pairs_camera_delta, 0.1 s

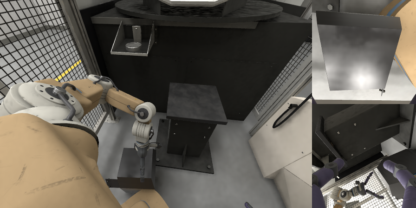R 318 408 473, -25 -49 83, -39 84 38, 66, tips 0 -42 146, 0 41 146. L -69 282 645, -7 78 62, 8 63 -78, 126, tips 0 102 126, 0 -102 129. Head 53 44. Camera 992, 0 -72 -70

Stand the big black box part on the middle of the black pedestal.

R: position x=+0 y=+0 z=+0 grip=+1 thumb thumb_x=+0 thumb_y=+0 thumb_z=+0 index index_x=+0 index_y=+0 index_z=+0 | L: position x=+4 y=+7 z=+7 rotation rx=+1.7 ry=+0.1 rz=+3.7 thumb thumb_x=+0 thumb_y=+0 thumb_z=+0 index index_x=+0 index_y=+0 index_z=+0 | head pan=+0.0 tilt=+0.1
